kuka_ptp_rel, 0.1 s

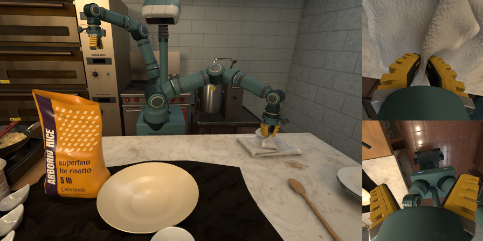R joints -44 19 6 77 -15 100 49, 390 48 448, 0 0 -100, 0 -100 0, 87. L joints 13 -69 -101 66 -54 73 -35, -520 412 60, 0 0 -100, 99 10 0, 8. Torso joints 127. Camera 5 1302 490, -8 -93 -36, -100 8 2

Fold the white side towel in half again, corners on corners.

L: PTP_REL {A1 -0.26, A2 -0.20, A3 -0.12, A4 -0.40, A5 -0.08, A6 0.01, A7 -0.16}
L: GRIP(7.5)
